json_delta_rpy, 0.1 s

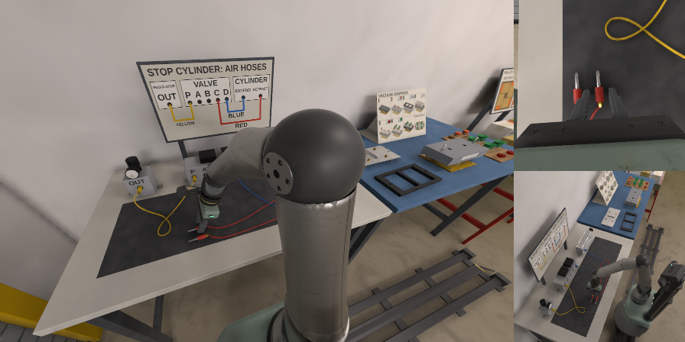R 408 201 874, -3 42 -91, 100 7 0, 31. Base. Head -18 39. Camera 14 123 1398, 74 -25 -63, -32 -95 0

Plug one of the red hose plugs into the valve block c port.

{"arm": {"position": {"x": -0.1, "y": 0.2, "z": -0.8}}}
